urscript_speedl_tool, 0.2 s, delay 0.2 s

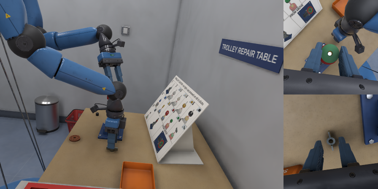R -65 460 691, 0 100 0, 9 0 100, 35. L -86 232 806, 35 82 -45, -79 0 -61, 37. Base. Camera 499, 4 33 94, 99 -12 0

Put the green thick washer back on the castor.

speedl(in_tool([0.001, -0.001, 0.005, 0.00, 0.00, 0.00]), a=5) # right
rq_move(161) # right
speedl(in_tool([0.000, 0.000, 0.000, 0.00, 0.00, 0.00]), a=5) # left
rq_move(255) # left
set_base([0.000, 0.000, 0.00])
